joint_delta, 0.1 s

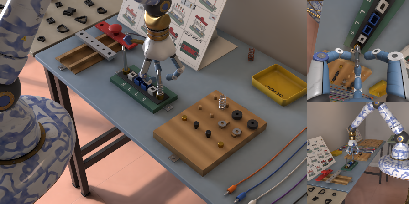R joints 7 31 1 108 0 42 -5, 503 -50 95, 0 0 -100, 100 -2 0, 33, tips 0 -25 133, 21 12 132, -21 12 132. Torso joints 534. Base. Camera -204 -871 988, 47 57 -67, 74 -67 -5

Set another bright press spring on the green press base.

R512469499468501565487501t500500499i500500500m500500500 B500500500
